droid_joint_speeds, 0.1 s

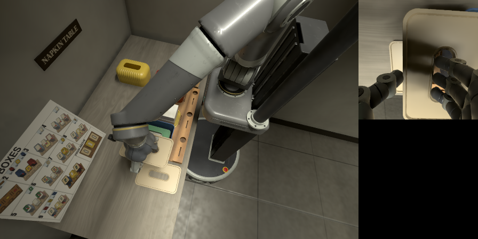R joints -79 27 -30 112 4 53 115, 349 403 189, 0 1 -100, 0 -100 -1, 47, tips 0 -36 175, 30 34 178, 0 34 178, -30 34 178. Torso joints 778. Base. Camera 204 553 836, 7 -48 -88, -96 -26 7

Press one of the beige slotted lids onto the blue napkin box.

[0.19, -0.25, -0.07, 0.40, 0.00, -0.19, -0.24, 0.79, 0.000, 0.000, 0.000, 0.000, 0.000, 0.000, 0.000, 0.000, 0.000, 0.000, 0.000, 0.000, 0.000, 0.000, 0.000, 0.00]
